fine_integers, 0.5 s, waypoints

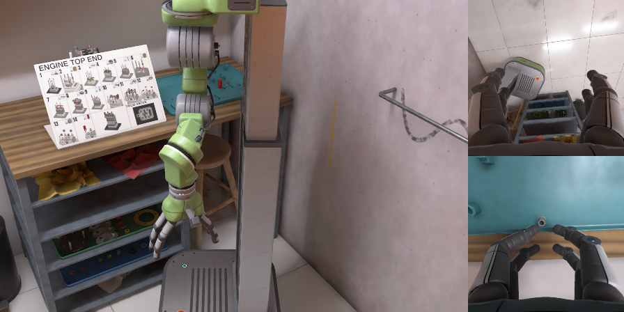R 159 -801 845, 7 -12 -99, 87 49 0, 22, tips 19 -19 147, 18 19 147, -18 19 146, -18 -19 146. L 96 468 925, 0 0 -100, 93 37 0, 126, tips 18 74 147, 18 -74 147, -18 -74 147, -18 74 147. Base. Camera 22 1412 1782, -4 -84 -54, -100 3 2
15852,-80119,84521,15319,26046,-1003,2224,1864,-1922,14676,1842,1902,14658,-1842,1923,14646,-1842,-1901,14634,9558,46775,92453,17593,25998,16,12610,1842,7399,14658,1842,-7407,14654,-1842,-7407,14654,-1842,7406,14654,0,0,0

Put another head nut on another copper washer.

15566,-80126,83452,13089,27089,-868,2184,1864,-1925,14673,1842,1860,14650,-1842,1932,14641,-1842,-1910,14629,9529,46768,92456,17596,26000,1,12610,1842,7401,14657,1842,-7408,14653,-1842,-7408,14653,-1842,7409,14653,19,18,3
